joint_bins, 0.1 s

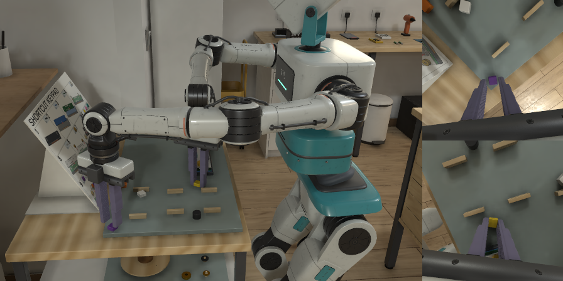R joints 99 -8 -101 78 -79 80 21, 400 113 26, 0 0 -100, 90 -44 0, 18. L joints 96 29 -102 47 -80 87 -107, 622 306 43, 0 0 -100, -83 55 0, 26. Torso joints 329. Base. Camera 460 1183 653, -8 -90 -42, -100 8 1

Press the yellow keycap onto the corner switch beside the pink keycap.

131 129 131 128 130 131 128 27 128 128 128 128 128 128 128 53 128 128 128 128
